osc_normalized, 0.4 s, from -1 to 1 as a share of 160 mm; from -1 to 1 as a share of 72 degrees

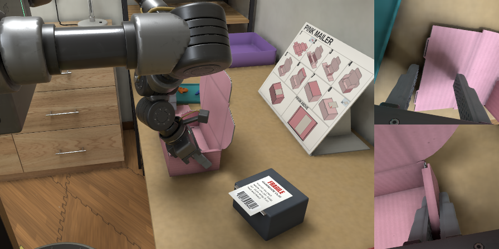R 522 -88 34, 61 1 -80, -2 -100 -3, 9. L 500 247 28, -1 -31 -95, -2 -95 31, 47. Base. Camera 306 -772 585, 20 83 -52, 97 -24 0

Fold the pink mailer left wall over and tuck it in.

[0.000, 0.000, 0.000, 0.000, 0.000, 0.000, 0.99, -0.001, -0.089, 0.124, 0.003, -0.021, 0.005, 0.15, 0.000, 0.000, 0.001]
